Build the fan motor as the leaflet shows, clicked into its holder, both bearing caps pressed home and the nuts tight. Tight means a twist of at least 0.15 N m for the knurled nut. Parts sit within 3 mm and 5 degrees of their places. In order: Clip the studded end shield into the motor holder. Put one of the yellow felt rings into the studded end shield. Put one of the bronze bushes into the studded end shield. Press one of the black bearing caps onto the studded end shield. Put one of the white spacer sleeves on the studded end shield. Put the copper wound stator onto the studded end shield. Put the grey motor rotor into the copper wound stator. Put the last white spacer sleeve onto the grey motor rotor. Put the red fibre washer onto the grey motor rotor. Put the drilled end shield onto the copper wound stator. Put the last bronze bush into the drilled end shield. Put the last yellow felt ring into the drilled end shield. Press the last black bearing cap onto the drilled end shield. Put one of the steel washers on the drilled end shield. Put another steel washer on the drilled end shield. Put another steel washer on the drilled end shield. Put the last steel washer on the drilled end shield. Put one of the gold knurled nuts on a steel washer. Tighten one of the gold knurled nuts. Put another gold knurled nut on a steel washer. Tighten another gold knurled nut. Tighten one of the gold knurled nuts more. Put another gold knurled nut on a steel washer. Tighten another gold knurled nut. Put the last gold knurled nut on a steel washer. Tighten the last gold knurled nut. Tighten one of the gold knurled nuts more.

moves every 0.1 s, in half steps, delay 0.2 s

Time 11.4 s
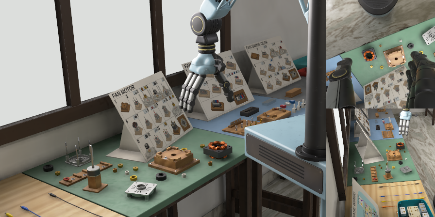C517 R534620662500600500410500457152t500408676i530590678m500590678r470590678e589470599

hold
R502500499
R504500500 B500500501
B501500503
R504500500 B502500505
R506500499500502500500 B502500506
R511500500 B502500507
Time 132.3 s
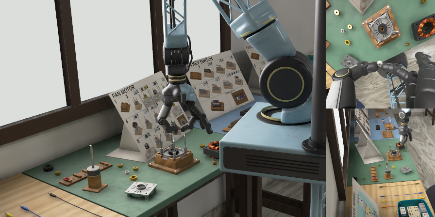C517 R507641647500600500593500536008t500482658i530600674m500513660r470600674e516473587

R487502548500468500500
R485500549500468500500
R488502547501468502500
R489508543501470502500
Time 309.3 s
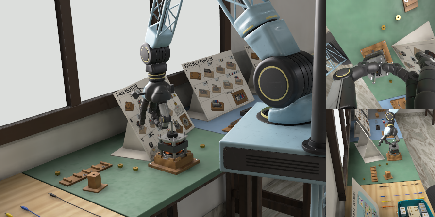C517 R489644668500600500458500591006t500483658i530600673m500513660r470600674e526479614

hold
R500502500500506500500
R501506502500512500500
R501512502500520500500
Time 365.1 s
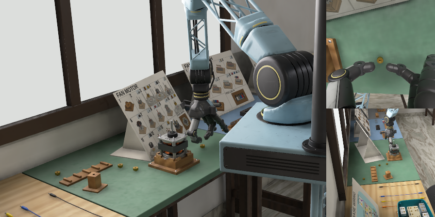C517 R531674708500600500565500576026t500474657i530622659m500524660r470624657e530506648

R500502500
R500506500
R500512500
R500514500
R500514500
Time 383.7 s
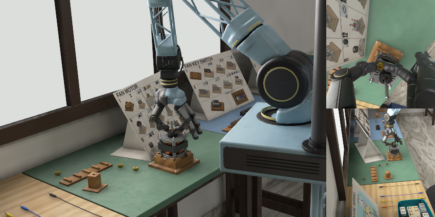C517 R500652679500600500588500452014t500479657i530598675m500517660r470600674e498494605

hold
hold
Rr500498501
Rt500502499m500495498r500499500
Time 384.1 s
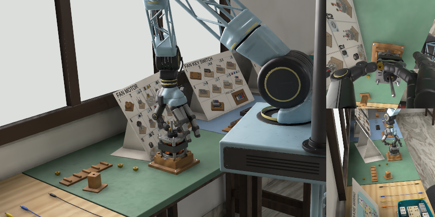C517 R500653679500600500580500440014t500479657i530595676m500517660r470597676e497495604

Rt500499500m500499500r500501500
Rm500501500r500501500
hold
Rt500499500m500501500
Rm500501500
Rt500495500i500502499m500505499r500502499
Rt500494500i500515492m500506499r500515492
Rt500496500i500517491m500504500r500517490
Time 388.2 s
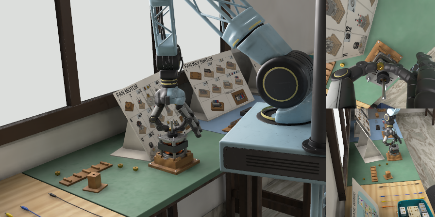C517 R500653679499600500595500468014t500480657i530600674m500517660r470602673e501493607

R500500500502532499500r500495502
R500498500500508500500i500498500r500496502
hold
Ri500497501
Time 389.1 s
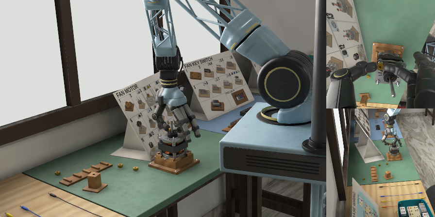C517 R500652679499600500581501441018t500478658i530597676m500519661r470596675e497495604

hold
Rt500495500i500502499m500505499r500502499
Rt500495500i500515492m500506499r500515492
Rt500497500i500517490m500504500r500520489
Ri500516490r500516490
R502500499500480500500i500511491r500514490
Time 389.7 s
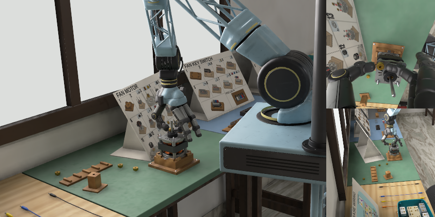C517 R500652679499600500581501441027t500474658i530609669m500524660r470609669e497495604

R502500499500446500500i500510491r500510492
R501500502500420500500i500508493
R500500500500412500500r500502498
R500500500500412500500r500503497
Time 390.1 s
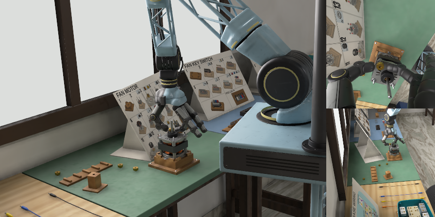C517 R500653679500600500596500472027t500474658i530622659m500524660r470623659e501493607

R500498500500414500500
R500498500500414500500
R499498498500412500500
R500500500500432500500
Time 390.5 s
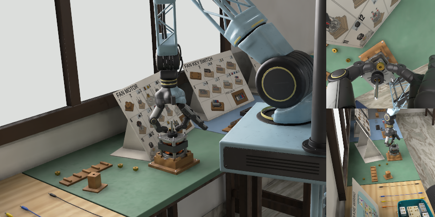C517 R500652679500600500593500537027t500474658i530625657m500524660r470622659e509489612

R500500500500468500500
hold
hold
hold
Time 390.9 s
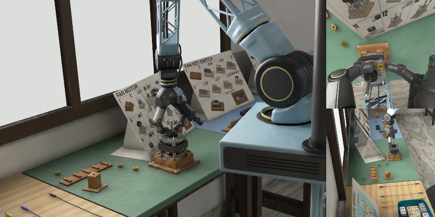C517 R500652679500600500577500564027t500474658i530625657m500524660r470622659e513488615

hold
Rt500504500m500496500r500503498
Rt500505500m500495500
Rm500495500
Rt500503500m500495500
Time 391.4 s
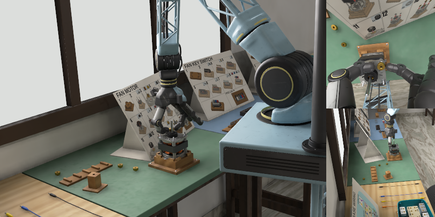C517 R500652679500600500577500564024t500475658i530625657m500522660r470623658e513488615

Rt500503500m500500499
Rt500503500m500500499
Rt500504500
Rt500500499i500499501m500495498r500499501
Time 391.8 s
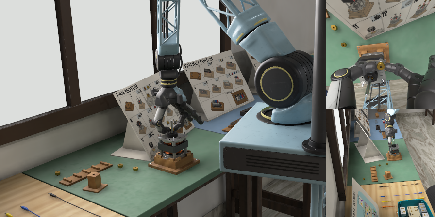C517 R500652679500600500577500564017t500480658i530625657m500520660r470625657e513488615

Rt500501498i500494505m500491497r500494505
Rt500503497i500493506m500488495r500493506
R500500500500520500500i500492506m500490496r500492506
R499500498500554500500t500505498i500492506r500492506
R499500498500580500500i500492506m500491496r500492506
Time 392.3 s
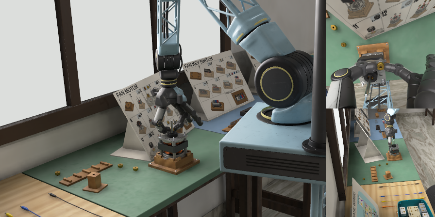C517 R500653679500600500581500559014t500480657i530618663m500517660r470618663e512488615

R499500498500588500500i500492505r500492505
R500500500500588500500i500492505r500492505
R500500500500588500500i500492505r500492505
R500500500500588500500i500492505r500492505
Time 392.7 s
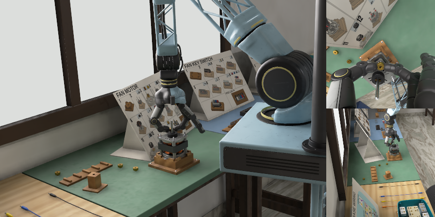C517 R500653679500600500600500500014t500480657i530608669m500517660r470608669e504491609

R500500500500586500500i500492504r500492504
R500500500500566500500i500493503r500493503
R500500500500532500500
Ri500497502r500497502
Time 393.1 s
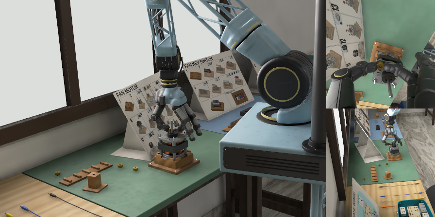C517 R500653679499600500582500443014t500480657i530598675m500517660r470598675e497495604

hold
hold
Rt500503499i500499500m500495498r500499500
Rt500499500i500501499m500499500r500501499
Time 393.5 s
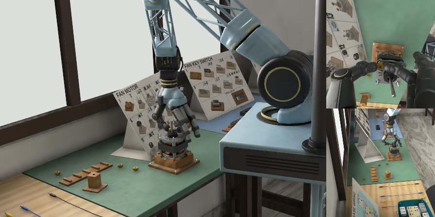C517 R500653679499600500581500441014t500480658i530595676m500517660r470595676e497495604

Rm500501500
Rt500499500
Rt500499500m500501500
Rt500499500m500501500
Rt500495500m500505500
Rt500495500
Rt500497500i500505498r500505498
Ri500515491m500501500r500515491
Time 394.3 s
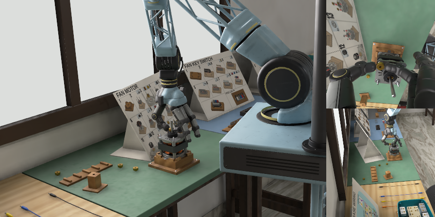C517 R500653679499600500581500441024t500475658i530596676m500522660r470596676e497495604

R500500500500482500500i500519489r500519489
R502500499500446500500i500518488r500518488
R502498499502420499500i500513490r500513491
R500498500500412500500i500509493r500509493
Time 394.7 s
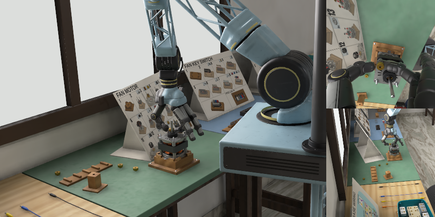C517 R500653679499600500590500457026t500474658i530615665m500523660r470615665e499494606

R500500500500412500500
R500500500500412500500r500502498
R500498500500414500500
R500498500500414500500r500501499
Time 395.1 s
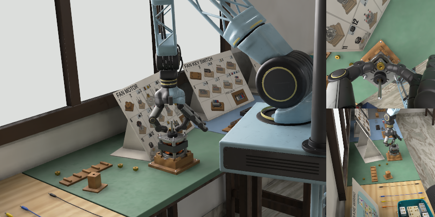C517 R500653679500600500598500522026t500474658i530624657m500523660r470624658e507490611

R500500500500432500500i500500499r500503497
R500500500498468501500
Ri500501499
hold
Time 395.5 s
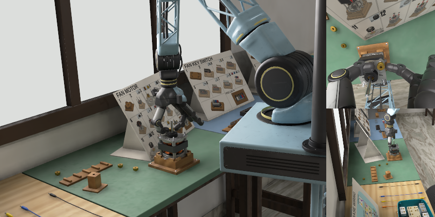C517 R500653679500600500577500564026t500474658i530623658m500523660r470622659e513488615

Rr500504496
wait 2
Rt500504500m500496500r500503498
Rt500505500m500495500
Rm500495500
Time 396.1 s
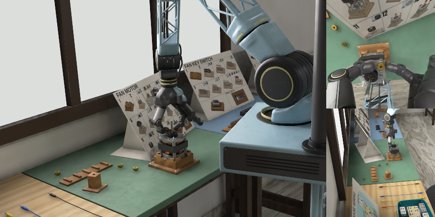C517 R500652679500600499577501564026t500474658i530625657m500523660r470622659e513488615

Rt500504500m500495500
Rm500500499
Rt500503500m500501499
Rt500499499i500499501m500496498r500500501
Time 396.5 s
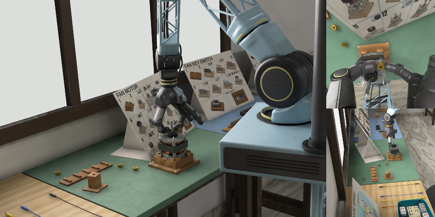C517 R500652679500600499577501563017t500479658i530625657m500519661r470624657e513488615

Rt500501498i500495504m500492497r500495504
Rt500503497i500493506m500488495r500493506
Rt500504498i500492506r500490508
R499500498500520500500t500504498i500492506m500490496r500493505
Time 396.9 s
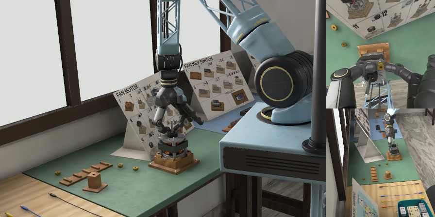C517 R500653679500600499577501563015t500479657i530621660m500518660r470618663e513488615

R499500498502554499500i500492506r500496503
R499500498502578499500i500492505r500499501
R499500498500588500500i500492505
R500500500500590500500i500492505r500500499
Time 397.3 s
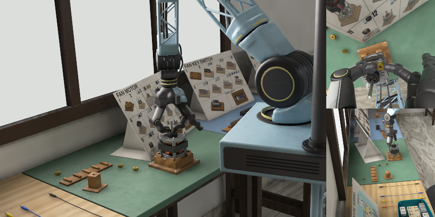C517 R500653679500600500594500534014t500480657i530611668m500517660r470608670e509489612

R500500500500588500500i500492505r500499500
R499500498500588500500t500505498i500492505r500498501
R500500500500588500500i500493503r500493504
R500500500500568500500
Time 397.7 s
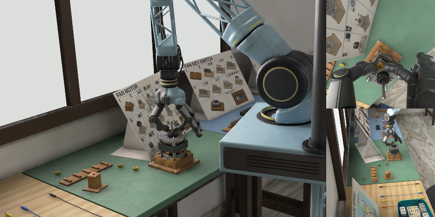C517 R500653679499600500595501468014t500479657i530601674m500517660r470607670e500493607

R500500500501532497500
Ri500498501r500497502
hold
hold
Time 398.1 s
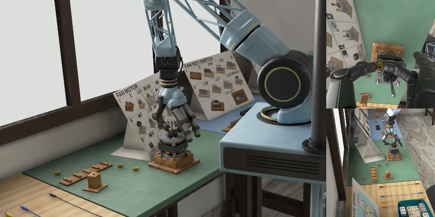C517 R500653679500600500580500440014t500479657i530596675m500517660r470601674e496496603

Rt500502499m500496498
Rt500501500i500501499m500499500r500501499
Rt500499500m500501500
Rt500499500
Rt500499500m500501500
Rt500498500
Rt500495500m500504500
Rt500494500
Rt500497500i500508496m500504500r500507496
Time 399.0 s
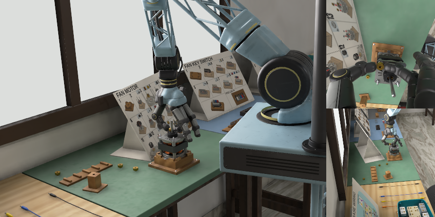C517 R500653679500600500581500441019t500477657i530596675m500519660r470600674e496496603

Rt500500501i500515492r500515490
Ri500521487r500516490
Ri500518489r500515489
R500500500500480500500t500501500i500513491r500510492
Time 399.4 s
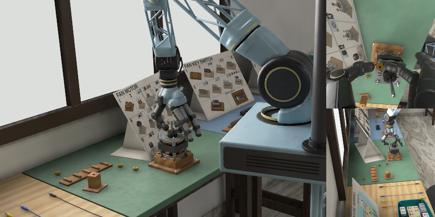C517 R500653679500600500581500441026t500473658i530607670m500523660r470610668e496496603

R500500500498446501500i500507494r500506494
R500498500498420501500i500503497r500504497
R500498500501412502500i500502498
R500500500501412502500i500505496
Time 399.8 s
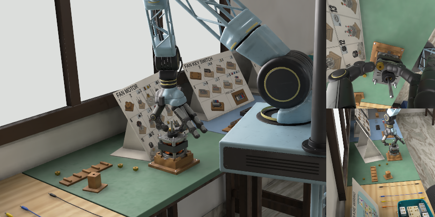C517 R500653679500600500593500464026t500474658i530622659m500523660r470623658e500493607

R500500500500414500500
R500500500500414500500i500503497
R499498498500412500500
R502498499500432500500
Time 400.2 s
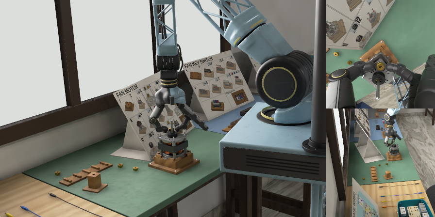C517 R500653679500600500593500537026t500474658i530625657m500523660r470625657e509489612

R500500500500468500500
hold
hold
hold
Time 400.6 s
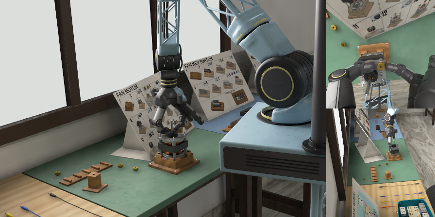C517 R500653679500600500577500564026t500474658i530625657m500523660r470625657e512488615

Rt500502500m500498500
Rt500505500m500495500
Rm500495500
Rt500504500m500495500
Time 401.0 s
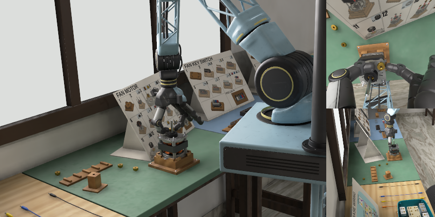C517 R500653679500600500577500564022t500476658i530625657m500521660r470625657e512488615

Rt500503500m500500499
Rt500503500
R500500500t500499499i500499501m500496498
Rt500501498i500495505m500492497r500497503
Rt500503497i500493506m500488495r500493506
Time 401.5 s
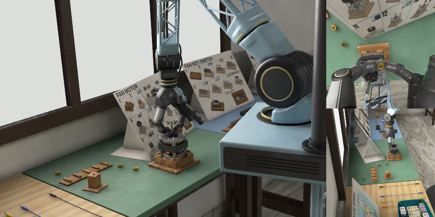C517 R500653679500600500577500564017t500480658i530625657m500520660r470625657e512488615

Ri500493506r500493506
R499500498500506500500t500505498i500492506r500492506
R499498498500536500500i500492506m500491496r500492506
R499498498500570500500i500492506r500492506
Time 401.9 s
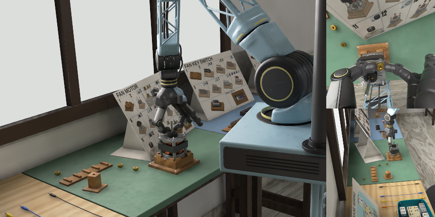C517 R500653679500600500578500562014t500480657i530617664m500517659r470617664e512488615

R499500498500586500500i500492505r500492505
R500500500500588500500i500492505r500493505
R500498500500588500500
R500500500500588500500i500494503r500496502
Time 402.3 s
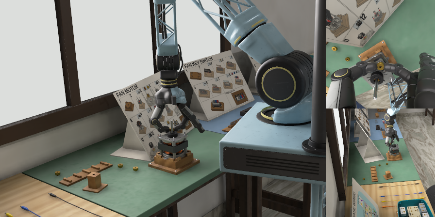C517 R500653679500600500600500509014t500480657i530606671m500517660r470607670e505491610

R500500500500588500500r500501499
R500500500500580500500t500505497i500496502r500502499
R500500500500550500500i500496502r500498501
Ri500496502r500497501
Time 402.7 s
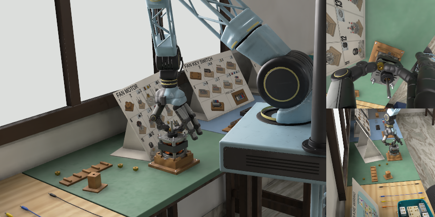C517 R500653679499600500585501447014t500480658i530600674m500517660r470607671e497495605

Rr500499500
Ri500498501r500497501
Rt500504498m500493497
Rt500501499i500500499m500498499r500499501
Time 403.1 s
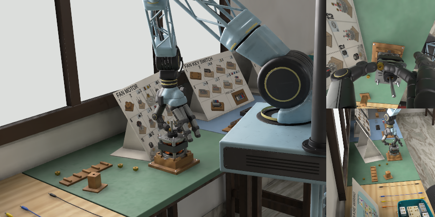C517 R500653679499600500580500441014t500480657i530596676m500517660r470602673e496496604

Rt500499500i500501500m500501500r500502499
hold
Rt500499500
Rt500499500m500501500
Rt500497500m500503500
Rt500495500m500505500
Ri500502499r500501500
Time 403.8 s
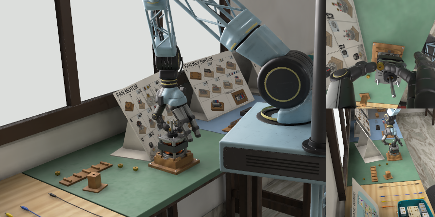C517 R500653679499600500581501441018t500478657i530597676m500519660r470603672e496496604

Rt500498500i500512493r500511493
R499500498500494500500i500514491r500515490
R499500498500464500500i500514491r500513491
R500498500500430500500i500514490r500511491
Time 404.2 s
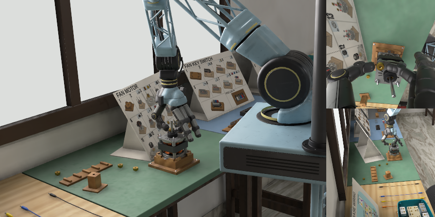C517 R500653679499600500581501441027t500474657i530604672m500523660r470609669e497495604

R503498501500414500500i500513490
R503500501500412500500r500504496
R500500500500414500500i500505496r500505496
R500500500500414500500r500503497
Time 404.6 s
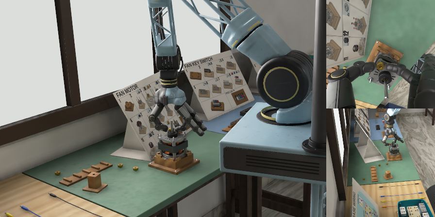C517 R500653679500600500599500489027t500474657i530621660m500524660r470620661e504492609

R500500500500412500500i500501499r500504496
R500498500500418500500
R500498500500450500500
Ri500502498
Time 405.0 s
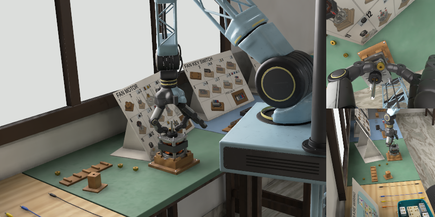C517 R500653679500600500581500558027t500474657i530623659m500524660r470624657e511488614

Ri500503497
hold
hold
Rt500503501i500502498m500496500
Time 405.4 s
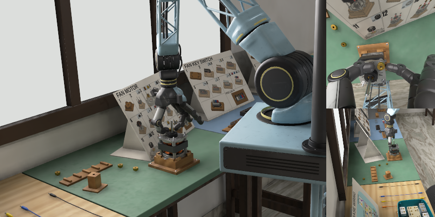C517 R500653679500600500577500564027t500474657i530622659m500524660r470625657e512488615

Rt500505501m500495500
Rt500505500m500495500
Rt500504500m500495500
Rt500503500m500500499
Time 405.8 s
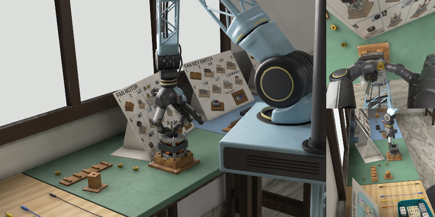C517 R500653679500600500577500563019t500477658i530621660m500520660r470625657e512488615

Rt500503500
R500502500500518500500t500500499m500496498r500499501
R500502500500554500500t500502498i500499500m500491497r500494505
R500500500500580500500t500503497i500495504m500489496r500493506
